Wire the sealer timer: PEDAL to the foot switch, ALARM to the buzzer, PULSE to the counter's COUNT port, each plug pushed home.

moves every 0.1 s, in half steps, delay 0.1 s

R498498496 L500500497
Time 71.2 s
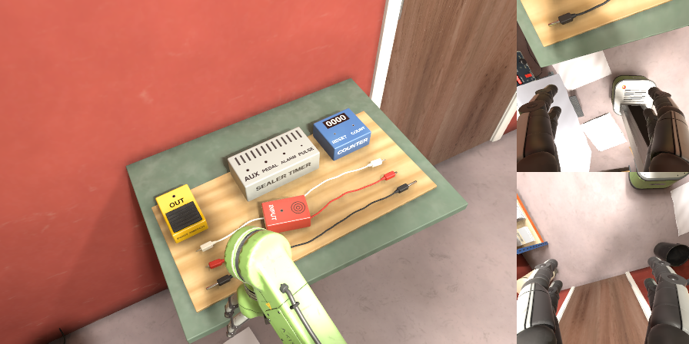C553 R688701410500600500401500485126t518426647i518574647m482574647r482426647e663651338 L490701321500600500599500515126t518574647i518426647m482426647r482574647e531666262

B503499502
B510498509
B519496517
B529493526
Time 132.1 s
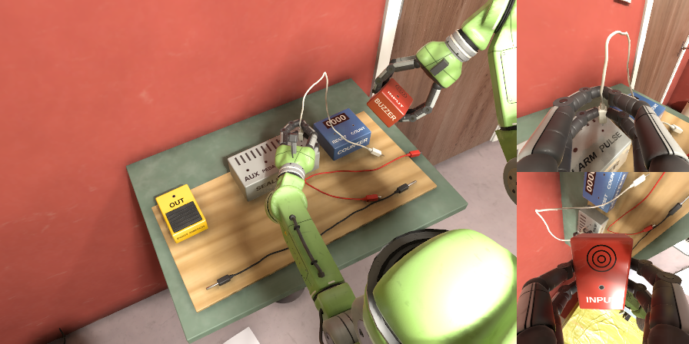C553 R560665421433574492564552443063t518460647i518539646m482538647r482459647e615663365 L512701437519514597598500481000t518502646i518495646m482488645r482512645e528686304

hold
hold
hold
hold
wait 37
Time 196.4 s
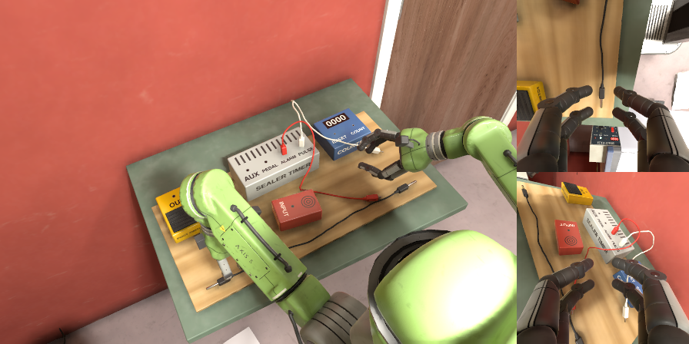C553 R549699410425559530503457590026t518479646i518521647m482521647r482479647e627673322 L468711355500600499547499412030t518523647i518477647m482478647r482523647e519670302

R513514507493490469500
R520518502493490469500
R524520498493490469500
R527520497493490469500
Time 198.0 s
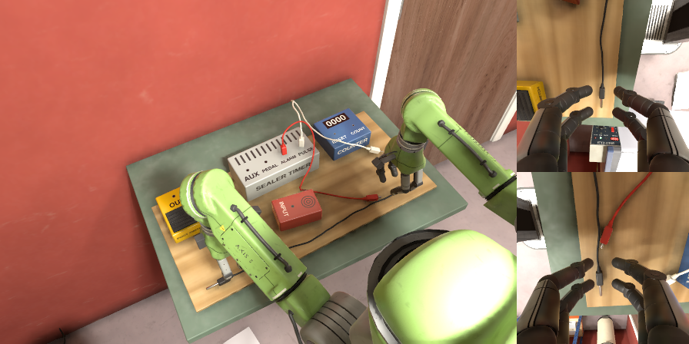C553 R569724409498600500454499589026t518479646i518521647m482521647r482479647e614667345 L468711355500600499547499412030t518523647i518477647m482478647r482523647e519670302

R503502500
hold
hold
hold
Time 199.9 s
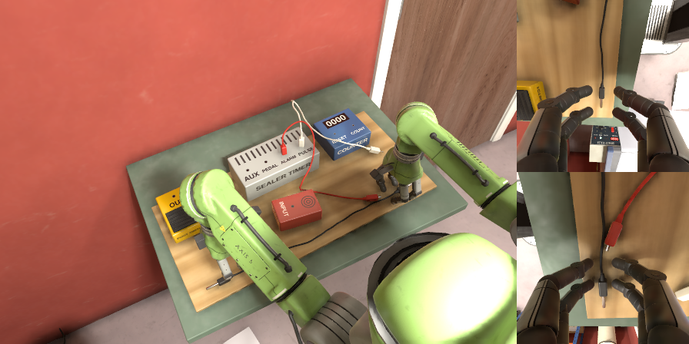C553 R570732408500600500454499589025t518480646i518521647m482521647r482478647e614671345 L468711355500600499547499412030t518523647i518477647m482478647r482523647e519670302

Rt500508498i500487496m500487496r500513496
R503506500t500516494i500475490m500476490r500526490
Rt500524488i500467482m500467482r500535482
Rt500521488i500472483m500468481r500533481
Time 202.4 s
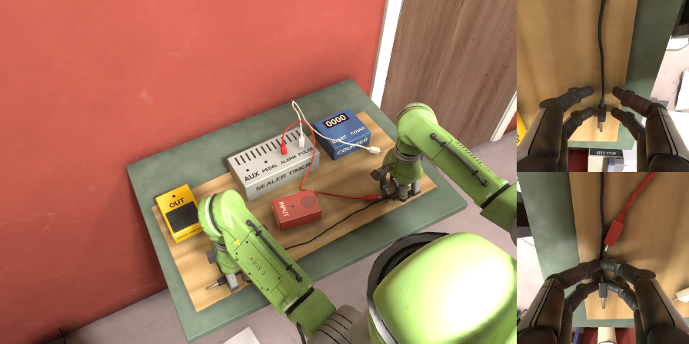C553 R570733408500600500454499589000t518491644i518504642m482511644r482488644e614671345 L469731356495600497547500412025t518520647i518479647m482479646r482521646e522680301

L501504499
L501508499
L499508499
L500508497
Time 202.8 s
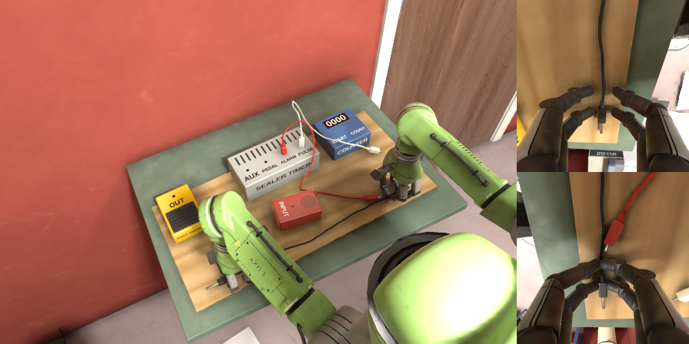C553 R570733408500600500454499589000t518491644i518504642m482511644r482488644e614671345 L469732356495600497547500412025t518521647i518480646m482479646r482521646e522681301

Rm500465479
hold
Lt500498499i500502499m500503499r500497499
Lt500493498i500510497m500510497r500490497
Lt500487496i500517494m500517494r500483494
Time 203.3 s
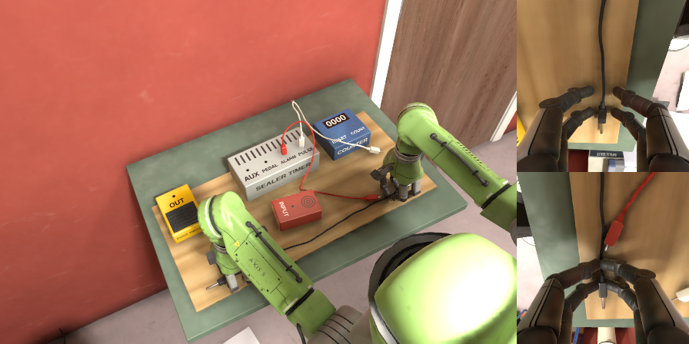C553 R570733408499600501454499589000t518491644i518504642m482511644r482488644e614671345 L468732356496600498547500412025t518521646i518480646m482480646r482520646e522681301

Lt500484494i500520492m500519492r500481492
Lt500480491i500524488m500525487r500475487
Lt500481490i500525485m500533481r500467481
Lt500481490m500533481
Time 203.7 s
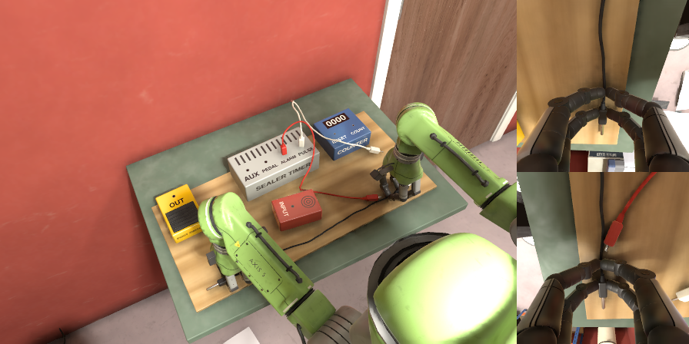C553 R570733408500600500454499589000t518491644i518504642m482511644r482488644e614671345 L468732355495600497547500412000t518509643i518496641m482489643r482512643e522681301

Lt500480490i500525485r500466481
Lt500480489m500533480
Li500525484m500534480r500465480
Lt500482490i500525483r500465479
Lm500535479
Li500526483
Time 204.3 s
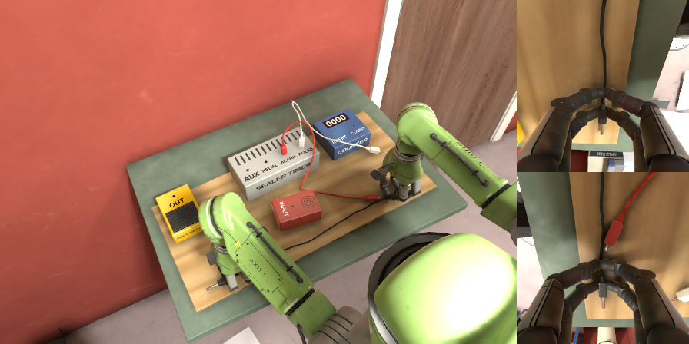C553 R570732408500600501454499589000t518491644i518504642m482511644r482488644e614671345 L468732355495600497547500412000t518505642i518497642m482489644r482512644e522681301

Li500527482r500464479
hold
Lt500482489
Lt500481489m500536478r500464478
hold
hold
Li500527481r500463478
hold
hold
hold
Lr500463477
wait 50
R498488496
R493472493
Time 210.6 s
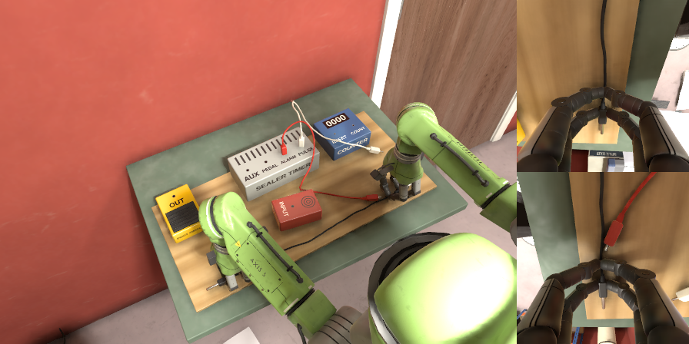C553 R570732408500600500454499589000t518491644i518504642m482511644r482488644e614671344 L468732355495600497547500412000t518505643i518497642m482489644r482512645e522681301

R483454492502502507500i500473482m500465478
R477448492502504515500r500536478
R474456495502506524500t500522488
R476470497503508527500
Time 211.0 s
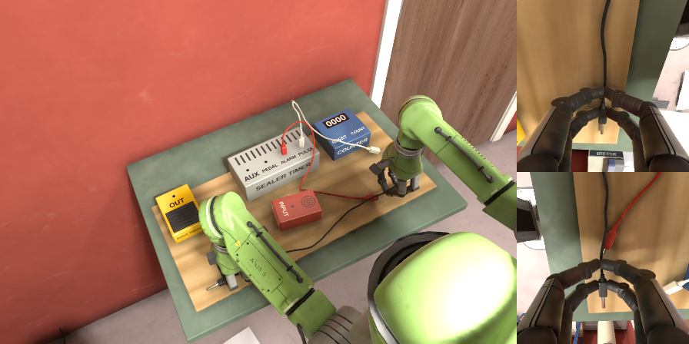C553 R566724407494600502455496589000t518491644i518504642m482511644r482488644e615668343 L468732355495600497547500412000t518505643i518497642m482489645r482512645e522681301

R479478499504508528500
R479482502505508529500t500522487
R477482501507508531500i500472481
R476480500507508531500
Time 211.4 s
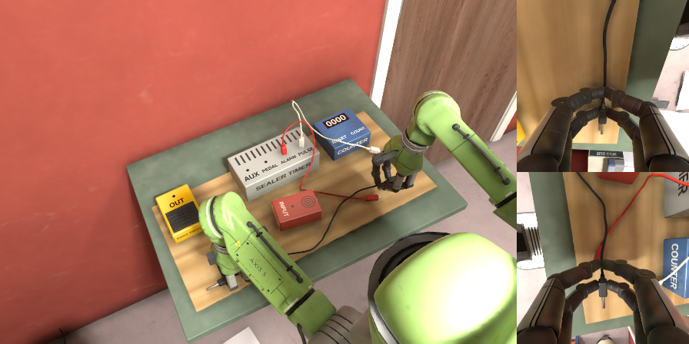C553 R560718407471596506464483592000t518492644i518504642m482511644r482488644e619670338 L468732355495600497547500412000t518505643i518497642m482489645r482512645e522681301

R474478498507508531500
R474478498507508531500m500464478
R473476500508508529500
R472474501508506529500
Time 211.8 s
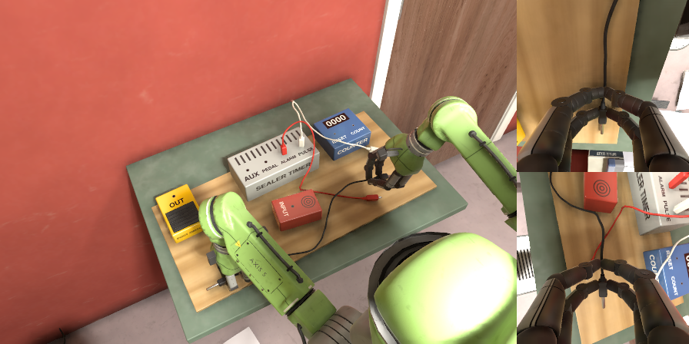C553 R554714408454588513473473592000t518492644i518504642m482511645r482488644e621671334 L468732355495600497547500412000t518505643i518497642m482489645r482512645e522681301

R472474501508506529500r500537478
R472476504508506529500m500464477
R469474504510506531500t500522487
R466472504510506531500r500537477
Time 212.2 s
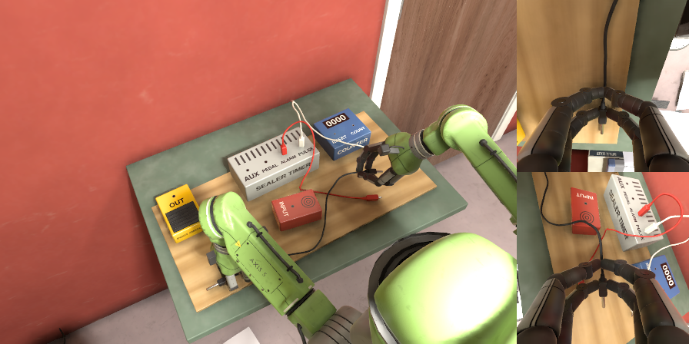C553 R548708408437575520485462591000t518492644i518504643m482511645r482488645e624673329 L468732355495600497547500412000t518505643i518497642m482489645r482512645e522681301

R466472504510504531500
R465474506508504529500
R461476507508506529500
R458476507510506531500i500471480
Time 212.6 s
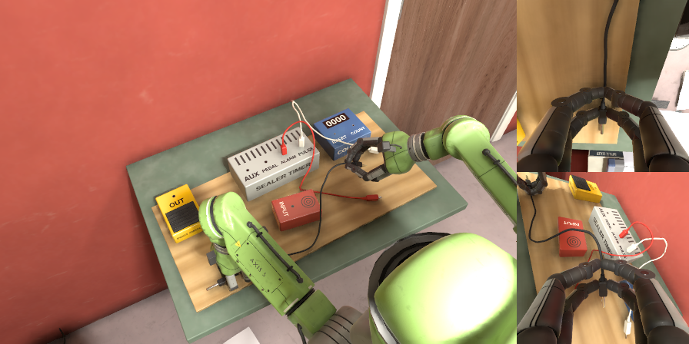C553 R539701410422556528499454589000t518492644i518504643m482511645r482488645e626677326 L468732355495600497547500412000t518505643i518497642m482489645r482512645e522681301

R458472507510506531500
R458468507507506531500
R456468506507506531500
R456470506507506531500
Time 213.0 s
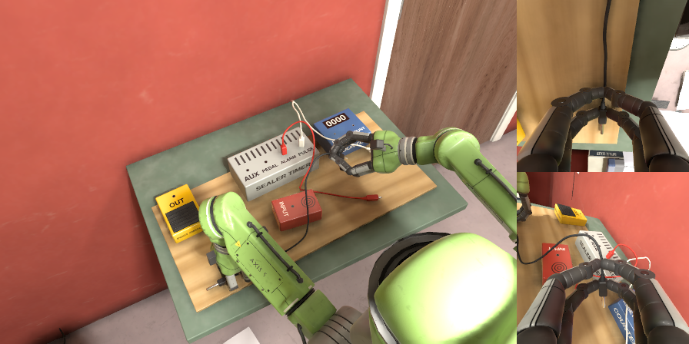C553 R529694413413535534514450586000t518492644i518504643m482511645r482488645e626681327 L468732355495600497547500412000t518505643i518497642m482489645r482512645e522681301

R452472505506506532500
R448474504506508532500
R448476504504510531500
R445478504503510530500
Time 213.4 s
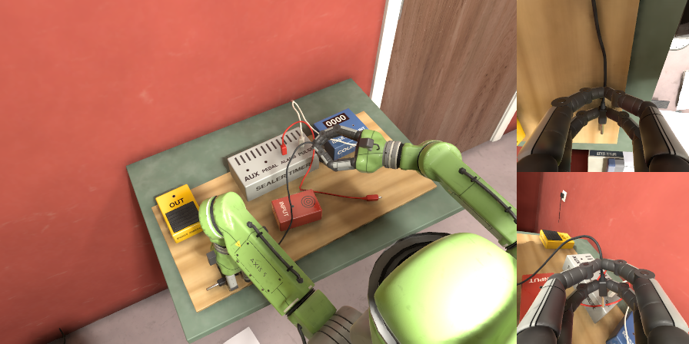C553 R518688414409513540530451582000t518494643i518503643m482511645r482488645e624685330 L468732355495600497547500412000t518505643i518497642m482489645r482512645e522681301

R444478505501510528500
R442480507498512528500
R442484507497516527500
R442488507495518526500
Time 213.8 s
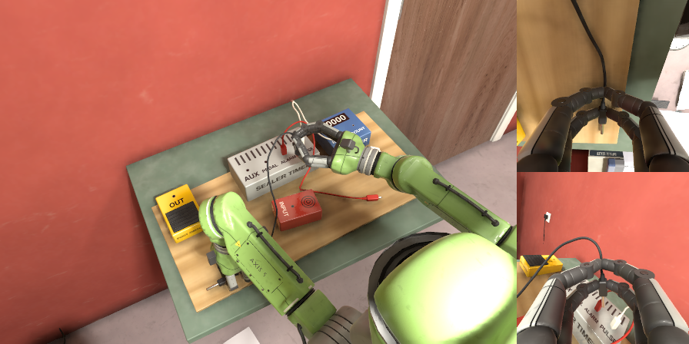C553 R506683416413494548546460579000t518494643i518503643m482511645r482488645e618690336 L468732355495600497547500412000t518505643i518497642m482489645r482512645e522681301

R447492508492520523500
R452494510491520522500e454498520
R461496507489522517500e455484516 Le499506501
R469500504488524516500
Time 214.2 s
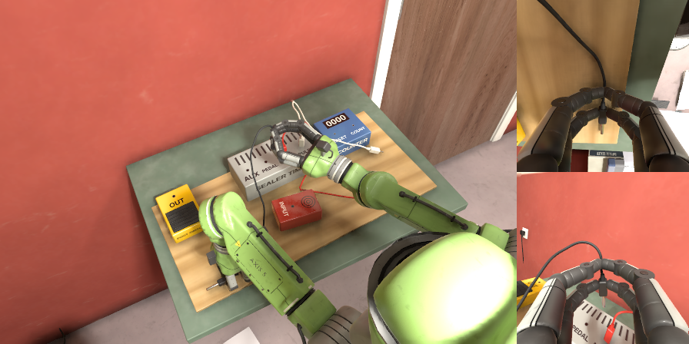C553 R495681419422484561563473573000t518494643i518503643m482511645r482488645e608690341 L468732355495600497547500412000t518505643i518497642m482489645r482512645e522681301

R479510505484526512500
R483514504483526509500
R487516502485526508500
R492516503483526506500
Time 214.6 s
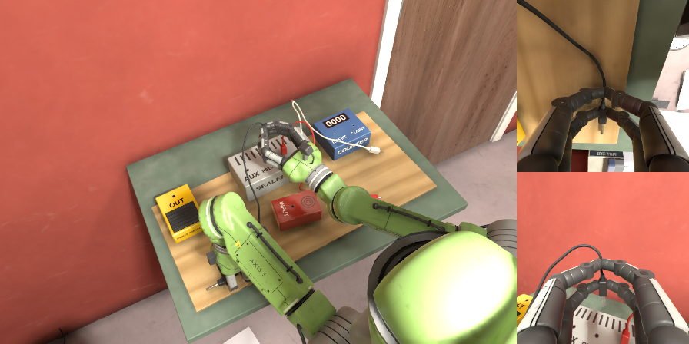C553 R491683420435485574576485563000t518494643i518503643m482511645r482488645e602687342 L468732355495600497547500412000t518505643i518497642m482489645r482512645e522682301

R494518503482526505500
R497520503480524504500
R500530506482524502500
R499536510483522501500
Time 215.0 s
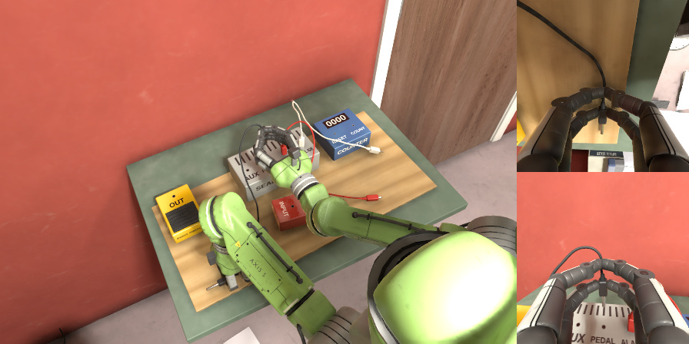C553 R490688422450492586587496549000t518494643i518504643m482511645r482488645e594684343 L468732355495600497547500412000t518505643i518497642m482489645r482512645e522682301

R498534511489514500500
R496526510
R500514506
hold
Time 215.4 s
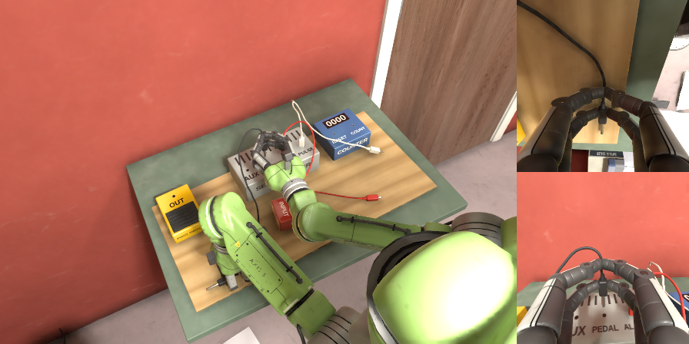C553 R489695424460499592592500540000t518494643i518504643m482511645r482488645e587683344 L468732355495600497547500412000t518505643i518497642m482489645r482512645e522682301

hold
hold
R500500500496500499500
R499504501494500497500
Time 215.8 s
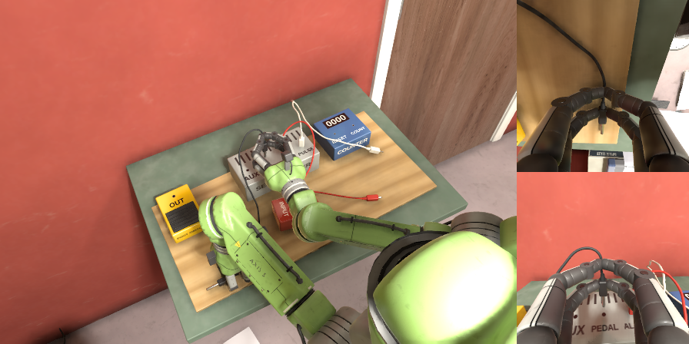C553 R489696424460500592592500540000t518494643i518504643m482511645r482488645e587683344 L468732355495600497547500412000t518505643i518497642m482489645r482512645e522682301

R499506501493500496500
R499506501491500498500
R499506504490500496500
R499506504490500496500
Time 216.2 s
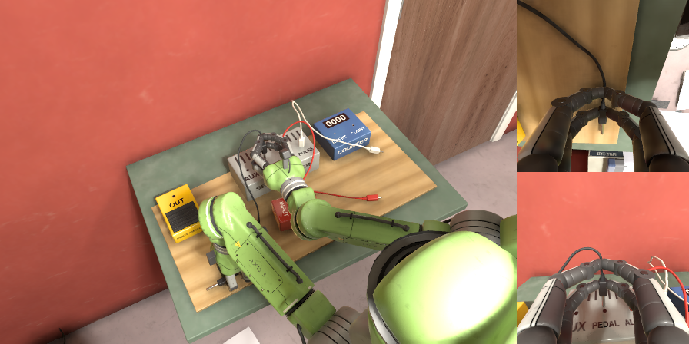C553 R489698425460507591592500540000t518494643i518504643m482511645r482488645e586681344 L468732355495600497547500412000t518505643i518497642m482489645r482512645e522682301

R500504503491500498500
R503504500494500497500
R503502500
hold
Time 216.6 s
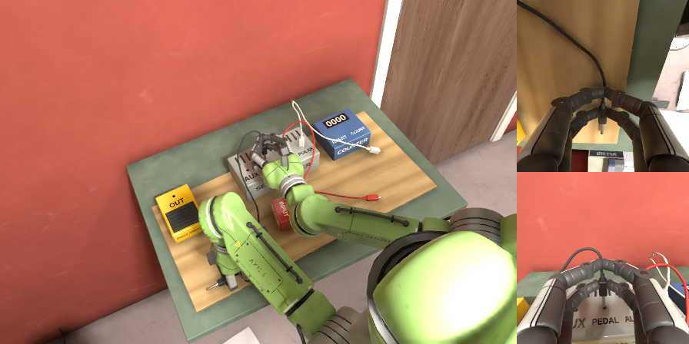C553 R488699425460512591592500540000t518494643i518504643m482511645r482488645e586680345 L468732355495600497547500412000t518505643i518497642m482489645r482512645e522682301

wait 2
R503498500
R506500500
R503502500
R501504501
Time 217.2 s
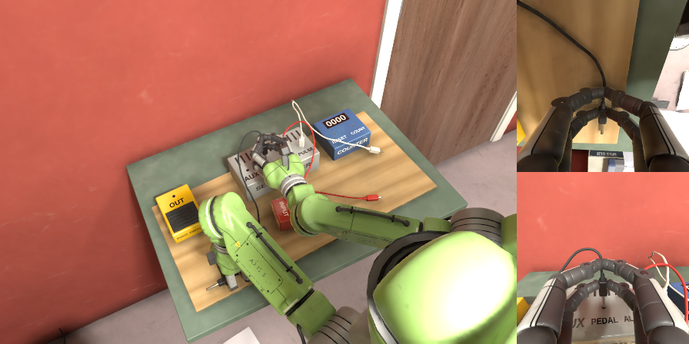C553 R489699426460512591592500540000t518494643i518504643m482511645r482488645e586681345 L468732355495600497547500412000t518505643i518497642m482489645r482512645e522682301

R500506500 Li500528481
R501506499
R501506499
R503504500 Lt500480488
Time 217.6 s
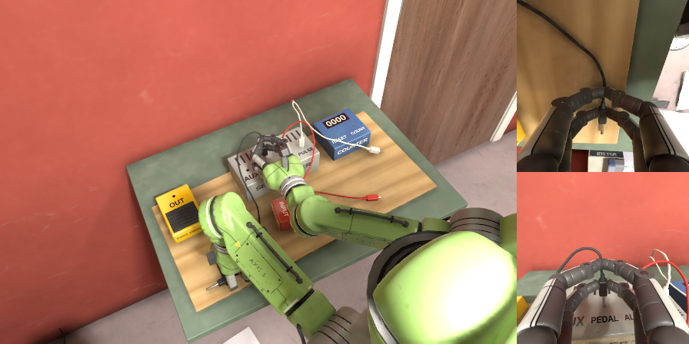C553 R489701426460512591592500540000t518494643i518504643m482511645r482488645e586681345 L468732355495600497547500412000t518506643i518497643m482489645r482512645e522682301

hold
R501500499
hold
Lm500537477
hold
R503502500
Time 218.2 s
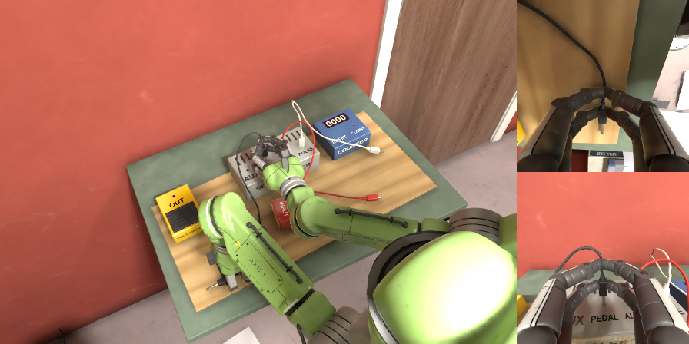C553 R489701426460512591592500540000t518494643i518504643m482511645r482488645e586681345 L468732355495600497547500412000t518506643i518497643m482489645r482512645e522682301

R503508500
R503510500
R503510500
R503512500
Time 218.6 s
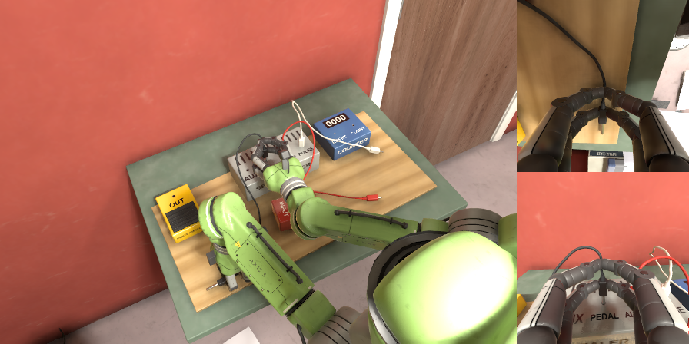C553 R489703426460511591592500540000t518494643i518504643m482511645r482488645e586681345 L468732355495600497547500412000t518506643i518497643m482489645r482512645e522682301

R504514501
R504514501
hold
hold
R501514501
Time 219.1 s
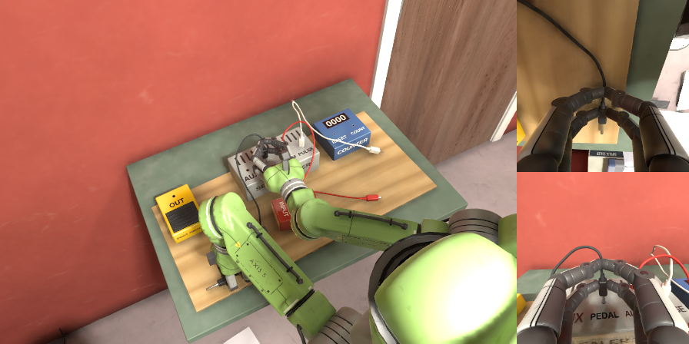C553 R489703426460511591592501540000t518494643i518504643m482511645r482488645e586682345 L468732355495600497547500412000t518506643i518497643m482488645r482512645e522682301

R503518500
R503520500 Li500528480
R503522500
R504518501
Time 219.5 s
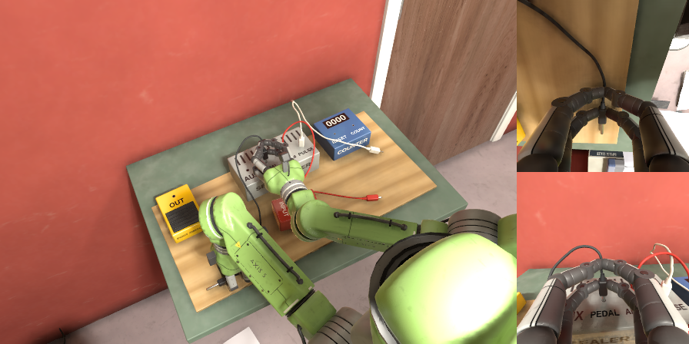C553 R489704425460511591592501540000t518494643i518504643m482511645r482488645e585682345 L468732355495600497547500412000t518506643i518497643m482488645r482512645e522682301

R504520501m500463477
R503518503
hold
hold
R503520503
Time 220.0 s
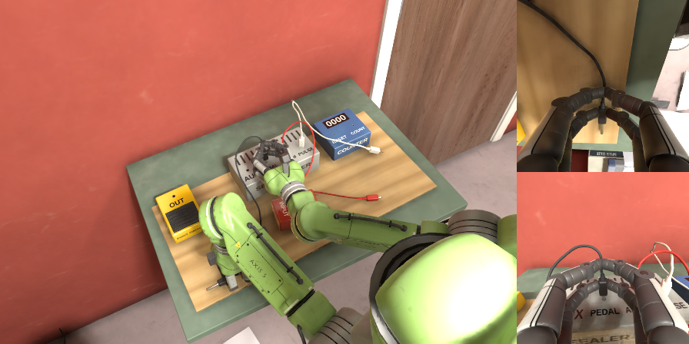C553 R489705425460511591592501540000t518494643i518504643m482511645r482488645e585682345 L468732355495600497547500412000t518506643i518497643m482488645r482511645e522682301

R503524503
R503526503
R504528501
hold
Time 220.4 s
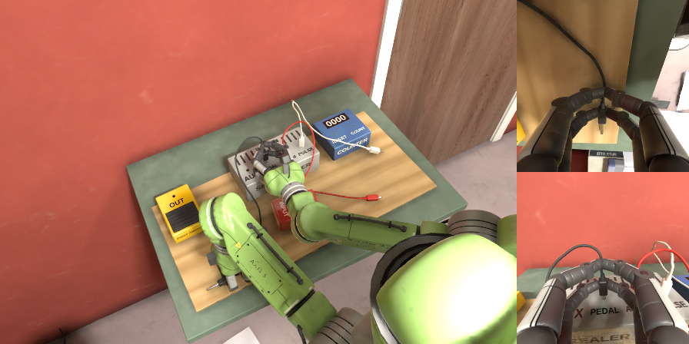C553 R489705425460511591592501540000t518494643i518504643m482511645r482488645e585682345 L468732355495600498547500412000t518506643i518497643m482488645r482511645e522682301

R503524503
hold
hold
R503518503
R503520503
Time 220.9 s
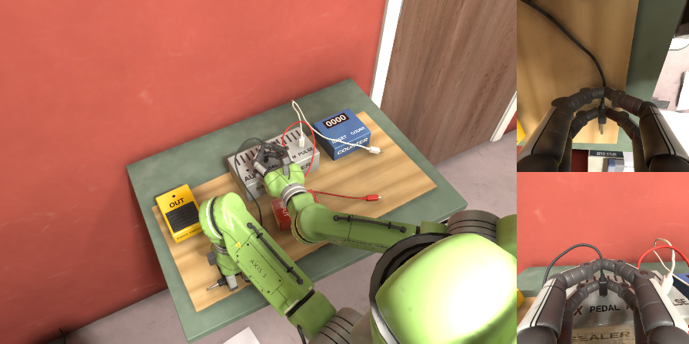C553 R489707425460511591592501540000t518494643i518504643m482511645r482488645e585682345 L468732355495600497547500412000t518506643i518497643m482488645r482511645e522682301

R503522503
R503522503
hold
hold
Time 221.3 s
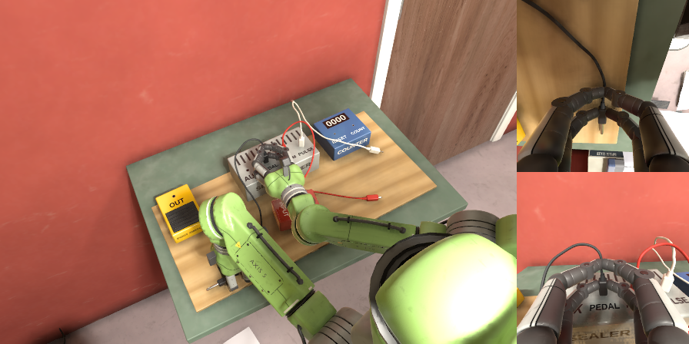C553 R489708425460511591592501540000t518494643i518504643m482511645r482488645e585683345 L468732355495600497547500412000t518506643i518497643m482488645r482511645e522682301

hold
R504516501
hold
R504518501
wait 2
R506522503
R506526503
R506528503
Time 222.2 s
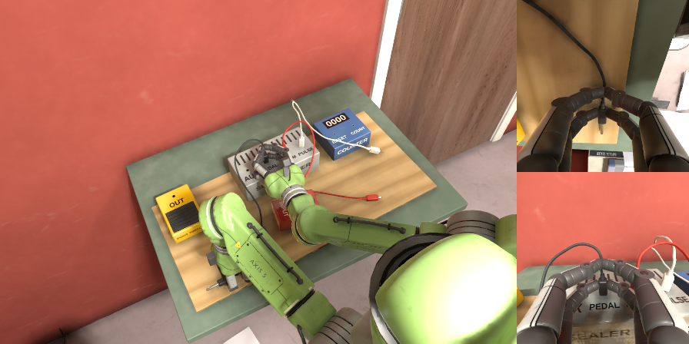C553 R489708425460510591592501540000t518494643i518504643m482511645r482488645e585683345 L468732355495600497547500412000t518506643i518497643m482488645r482511645e522682301

R506532500
hold
hold
R504526501
R504520501
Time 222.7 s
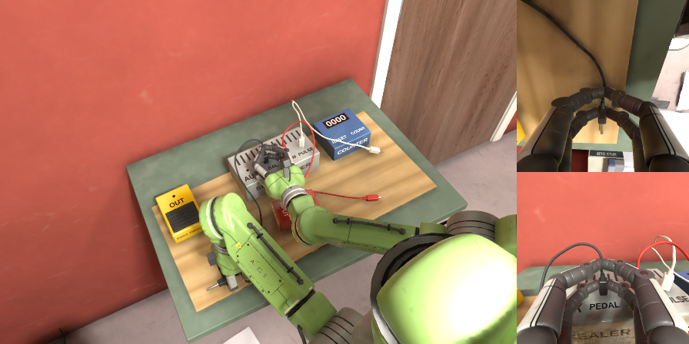C553 R489708425460510591592501540000t518494643i518504643m482511645r482488645e585683345 L468732355495600498547500412000t518506643i518497643m482488645r482511645e522682301

R503514503
R503508503
R501502501
R501496501
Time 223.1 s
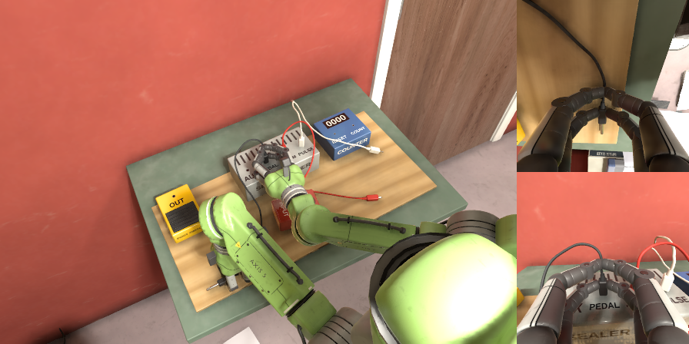C553 R489708425460511591592500540000t518494643i518504643m482511645r482488645e585683345 L468732355495600497547500412000t518506643i518497643m482488645r482511645e522682301

R501490501
R500486500
R500486500
Rr500538476
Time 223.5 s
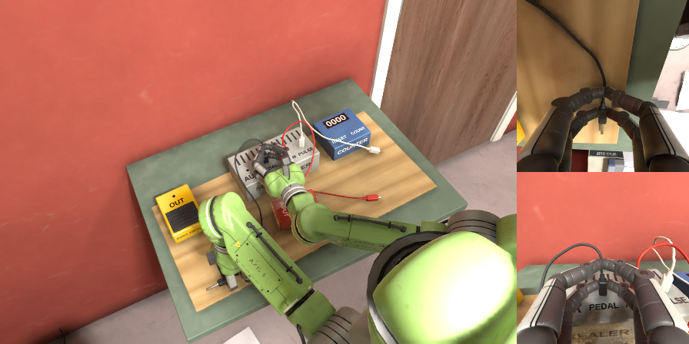C553 R489707425460512591592500540000t518494643i518504643m482511645r482488645e586682345 L468732355495600497547500412000t518506643i518497643m482489645r482512645e522682301

hold
hold
hold
hold
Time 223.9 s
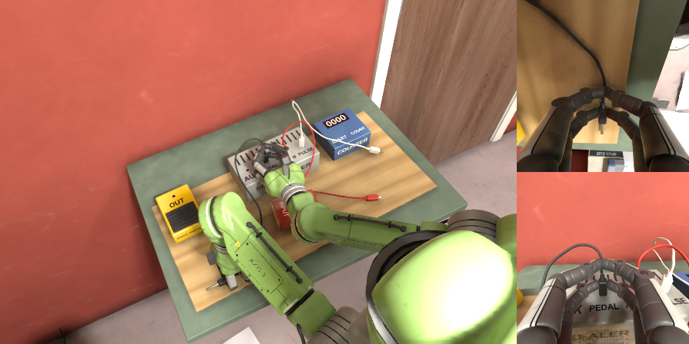C553 R489707425460512591592500540000t518494643i518504643m482511645r482488645e586682345 L468732355495600497547500412000t518506643i518497643m482489645r482512645e522682300

hold
R500496500
R500498500
R501502499
Rm500463476
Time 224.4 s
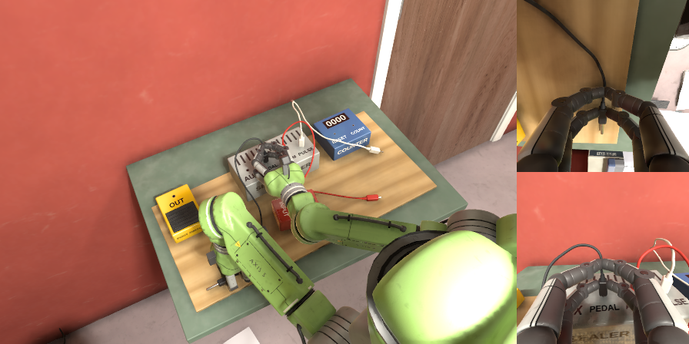C553 R489707425460512591592500540000t518494643i518504643m482511645r482488645e586682345 L468732355495600497547500412000t518506643i518497643m482489645r482512645e522681300

hold
R501504501
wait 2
R503498500
R503494500
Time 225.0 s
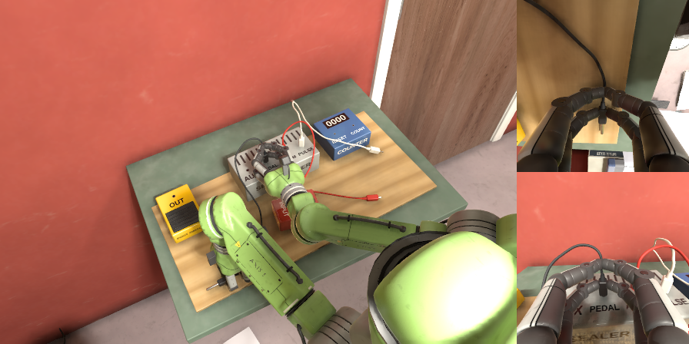C553 R489707425460512591592500540000t518494643i518504643m482511645r482488645e586682345 L468732355495600497547500412000t518506643i518497643m482489645r482512645e522682301

R501490501
R501486501
R501480499
R501478499
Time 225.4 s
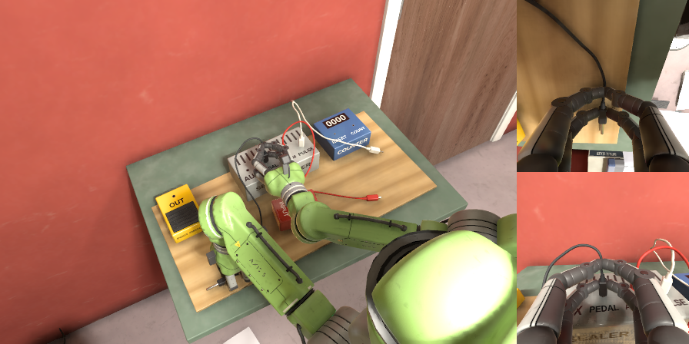C553 R489706425460512591592500540000t518494643i518504643m482511645r482488645e586682345 L468732355495600497547500412000t518506643i518497643m482489645r482512645e522682300

hold
hold
hold
hold
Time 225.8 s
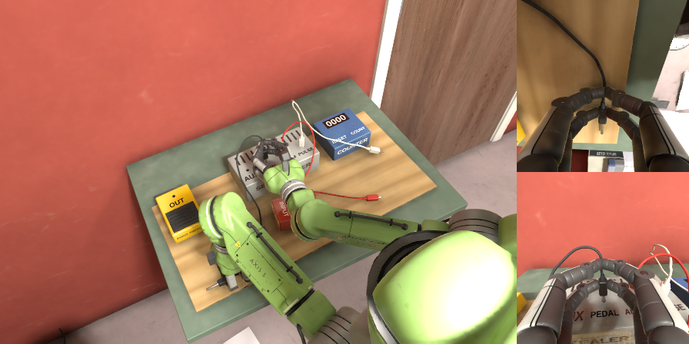C553 R489703425460512591592500540000t518494643i518504643m482511645r482488645e586682345 L468732355495600497547500412000t518506643i518497643m482489645r482512645e522681300

R504498498
R504496498
R504492498
R503490500
R503492500
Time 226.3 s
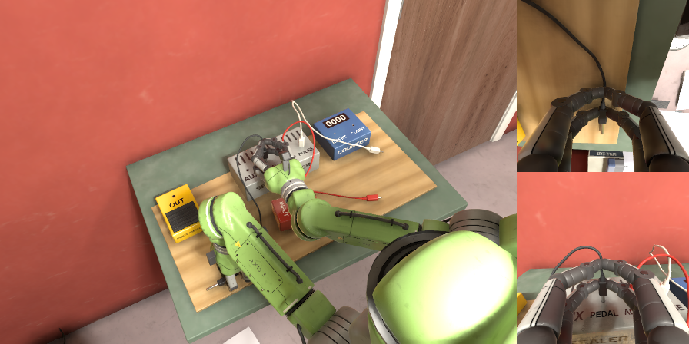C553 R489702425460512591592500540000t518494643i518504643m482511645r482488645e586682344 L468732355495600497547500412000t518506643i518497643m482489645r482512645e522682300

R503494500
hold
hold
R501500499
